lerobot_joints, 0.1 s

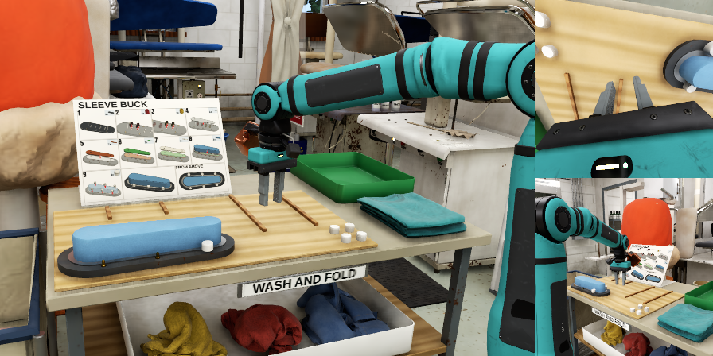R joints 4 -2 107 1 74 6, 630 -37 105, 0 1 -100, 18 98 1, 32. Base. Camera -37 863 490, 58 -76 -29, -79 -61 4
{"j1.pos": 3.9, "j2.pos": -1.7, "j3.pos": 107.4, "j4.pos": 0.5, "j5.pos": 74.1, "j6.pos": 6.1, "grip.pos": 29, "forward.pos": 0.0, "left.pos": 0.0, "turn_left.pos": 0.0}

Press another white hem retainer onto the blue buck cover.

{"j1.pos": 10.2, "j2.pos": -4.8, "j3.pos": 112.5, "j4.pos": 0.0, "j5.pos": 72.1, "j6.pos": -11.1, "grip.pos": 29, "forward.pos": 0.0, "left.pos": 0.0, "turn_left.pos": 0.0}
